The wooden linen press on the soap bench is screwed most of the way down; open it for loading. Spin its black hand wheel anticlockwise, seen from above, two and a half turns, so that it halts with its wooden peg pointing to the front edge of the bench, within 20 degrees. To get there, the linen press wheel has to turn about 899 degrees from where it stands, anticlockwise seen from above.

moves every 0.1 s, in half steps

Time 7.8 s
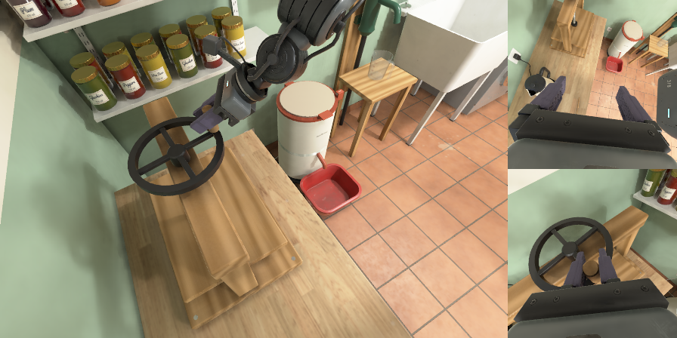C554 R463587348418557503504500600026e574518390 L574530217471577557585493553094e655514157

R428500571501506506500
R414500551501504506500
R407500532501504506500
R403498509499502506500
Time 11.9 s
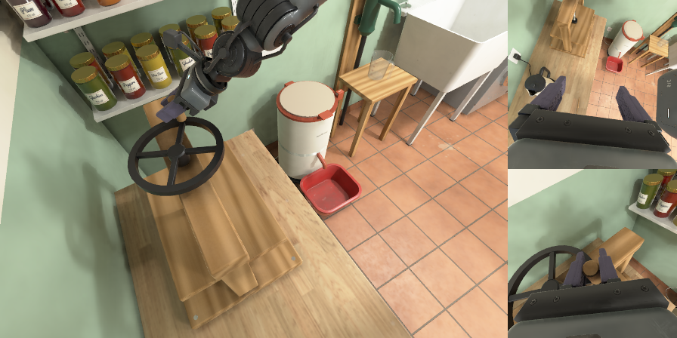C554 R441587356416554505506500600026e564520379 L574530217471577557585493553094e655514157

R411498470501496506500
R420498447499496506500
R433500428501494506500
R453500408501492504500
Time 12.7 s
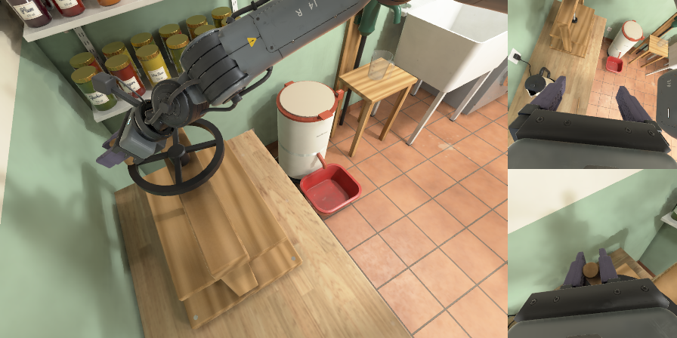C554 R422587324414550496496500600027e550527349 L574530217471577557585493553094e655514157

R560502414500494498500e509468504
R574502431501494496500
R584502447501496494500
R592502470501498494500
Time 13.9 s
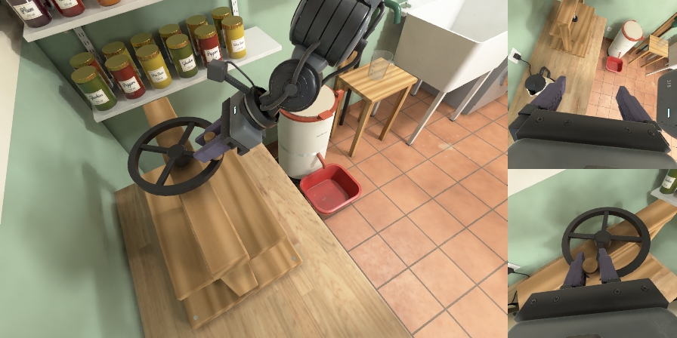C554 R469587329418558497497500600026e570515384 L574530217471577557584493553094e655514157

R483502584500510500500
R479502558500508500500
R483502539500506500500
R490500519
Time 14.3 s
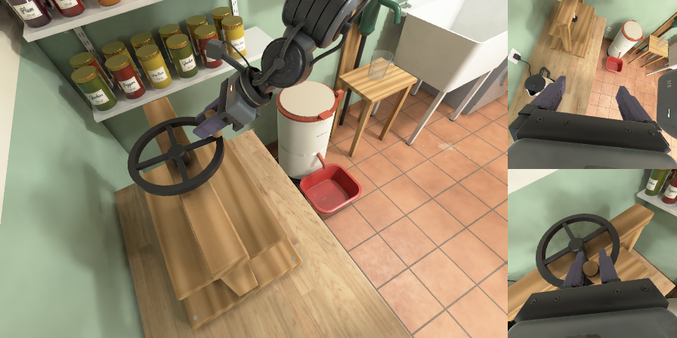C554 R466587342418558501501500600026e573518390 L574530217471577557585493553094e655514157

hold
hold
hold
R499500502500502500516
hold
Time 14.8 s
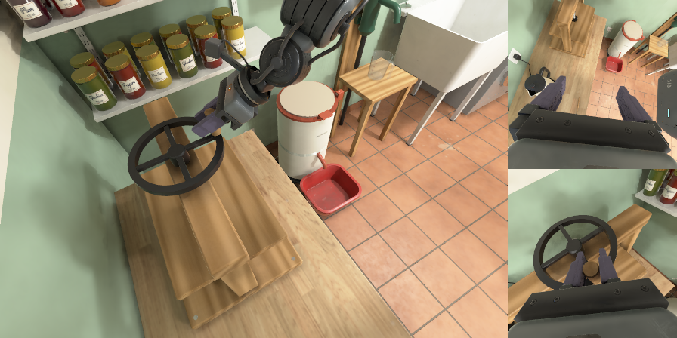C554 R465587343418558502502500600026e573518390 L574530217471577557585493553094e655514157

R499500502500500500500
hold
hold
hold
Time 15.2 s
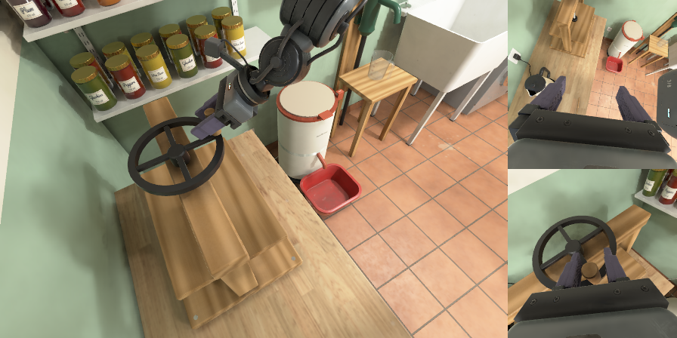C554 R465587343418557502502500600042e573518390 L574530217471577557585493553094e655514157

R510494498500500500540
R528480497500500500540
R547462499500500500538
R564448499
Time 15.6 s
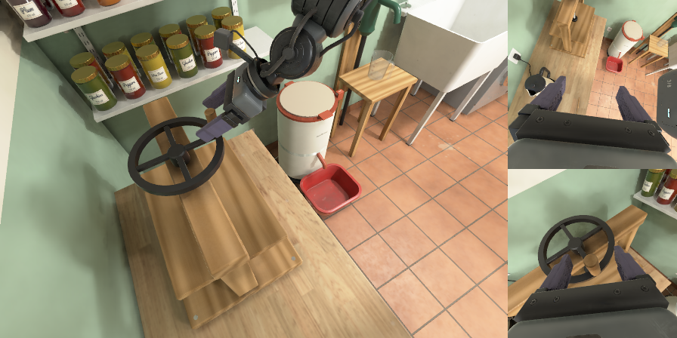C554 R471583343418557502502500600082e577519394 L574530217471577557585493553094e655514157

R570440500
R567436498
R561438498
R553444500
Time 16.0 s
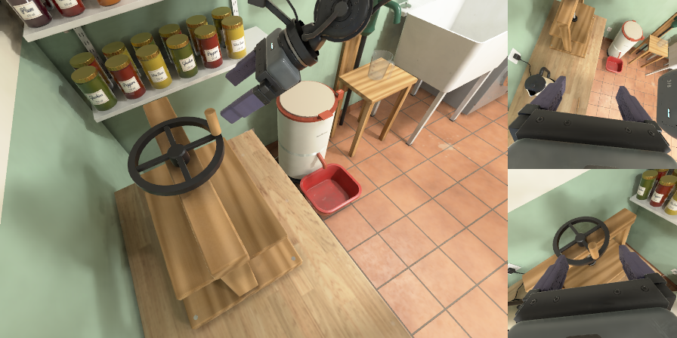C554 R486569342418557501502500600094e586519401 L574530217471577557585493553094e655514157

R541458500
R527470500
R515482501
R506492501
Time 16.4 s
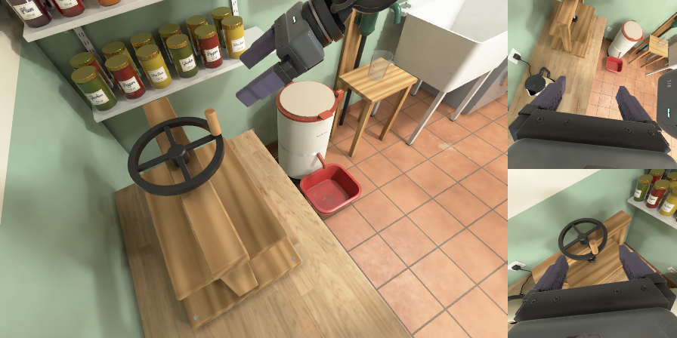C554 R493562342418557502502500600094e590517403 L574530217471577557585493553094e655514157

hold
hold
hold
hold
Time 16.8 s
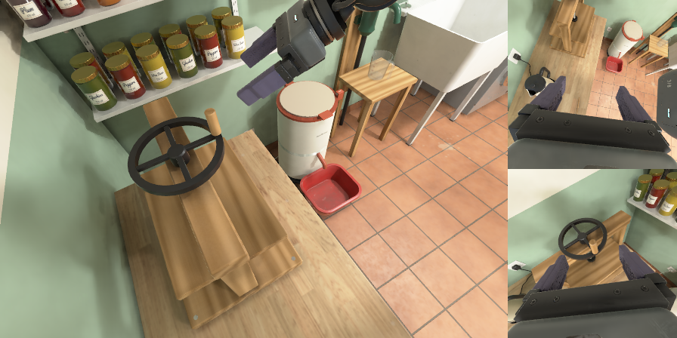C554 R493562343418557502502500600094e590517403 L574530217471577557585493553094e655514157

hold
hold
hold
hold
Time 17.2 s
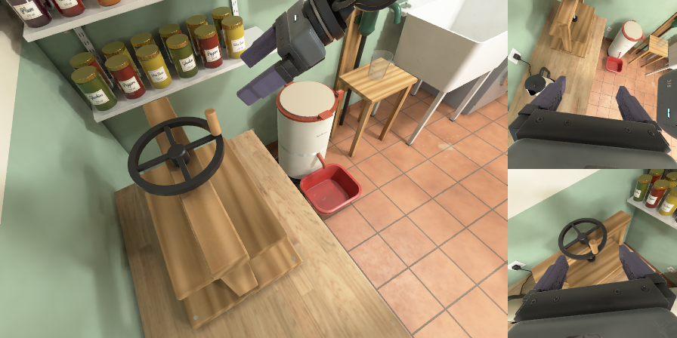C554 R493562343418557502502500600094e590517403 L574530217471577557585493553094e655514157

done
